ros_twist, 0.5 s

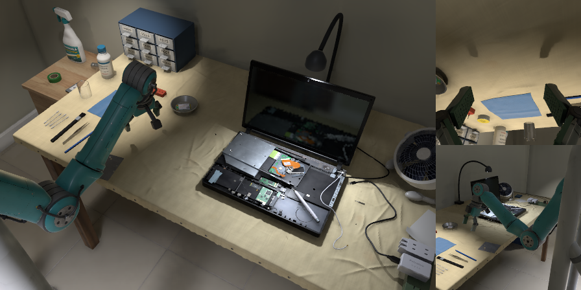R 897 7 64, 19 28 -94, -92 40 -7, 96. Camera 226 -651 878, 61 34 -71, 49 -87 0

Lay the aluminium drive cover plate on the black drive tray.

twist: {linear: {x: -0.101, y: 0.023, z: -0.006}, angular: {x: 0.28, y: -0.28, z: -0.55}}
gripper: {position: 0.096}
